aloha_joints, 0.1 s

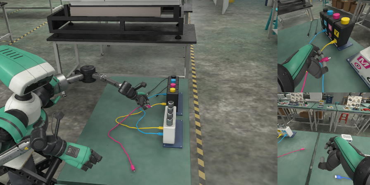R joints 70 96 -30 121 102 -62 53, 491 -294 1046, 11 53 -84, 98 -21 0, 19, tips 17 23 106, 17 71 107, 6 44 74, -10 41 66, -22 39 60. L joints 99 59 -83 101 45 -93 133, 637 343 883, 46 -11 -88, -12 -99 6, 3, tips 18 -33 107, 19 -58 108, 6 -45 62, -10 -43 56, -22 -42 51. Torso joints 148. Base. Camera 795 -1056 1754, -13 87 -48, 99 13 -3
[1.726, 1.029, -1.443, 1.758, 0.789, -1.622, 2.317, 0.03, 0.018, -0.033, 0.107, 0.019, -0.058, 0.108, 0.006, -0.045, 0.062, -0.010, -0.043, 0.056, -0.022, -0.042, 0.051, 1.226, 1.676, -0.532, 2.107, 1.777, -1.081, 0.929, 0.20, 0.017, 0.023, 0.106, 0.017, 0.071, 0.107, 0.006, 0.044, 0.074, -0.010, 0.041, 0.066, -0.022, 0.039, 0.060, 0.148, 0.000, 0.000, 0.000]

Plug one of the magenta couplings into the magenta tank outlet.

[1.722, 1.111, -1.437, 1.703, 0.808, -1.547, 2.246, 0.00, 0.019, -0.038, 0.104, 0.020, -0.053, 0.105, 0.006, -0.044, 0.063, -0.010, -0.043, 0.055, -0.022, -0.042, 0.051, 1.228, 1.676, -0.528, 2.107, 1.778, -1.086, 0.930, 0.20, 0.018, 0.024, 0.106, 0.017, 0.071, 0.107, 0.006, 0.044, 0.074, -0.010, 0.041, 0.066, -0.021, 0.039, 0.060, 0.147, 0.000, 0.000, 0.000]
